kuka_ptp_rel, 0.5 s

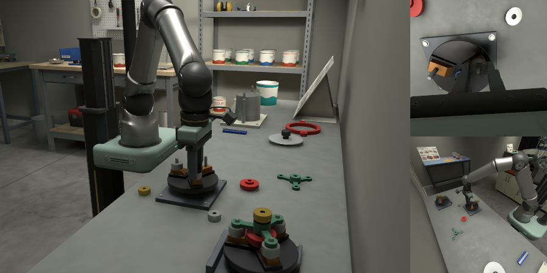R joints 40 30 -8 92 5 58 -50, 418 -397 929, 0 -1 -100, 1 -100 1, 27. Torso joints 449. Base. Camera 697 -1136 1271, -31 90 -30, 94 33 0

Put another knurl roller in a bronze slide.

PTP_REL {A1 0.01, A2 0.04, A3 0.01, A4 0.02, A5 0.01, A6 -0.05, A7 -0.01}
GRIP(42.4)
